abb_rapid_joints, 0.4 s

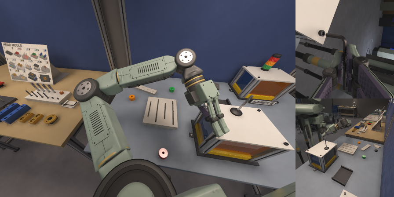R joints -23 97 68 121 18 80 -25, 322 -271 220, -85 -14 -51, -50 -10 86, 4. Torso joints 618. Base. Camera 235 -22 501, 69 -19 -70, -27 -96 0
MoveAbsJ [-22.9,97.0,68.0,120.9,18.0,80.2,-24.7], vmax, fine, tool0;
g_MoveTo 4.5;
Set_torso [618.4];
Set_base [0.0,0.0,0.0];

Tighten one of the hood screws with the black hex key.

MoveAbsJ [-22.9,96.5,68.8,121.2,18.7,79.9,-24.4], vmax, fine, tool0;
g_MoveTo 0.0;
Set_base [0.0,0.1,0.0];
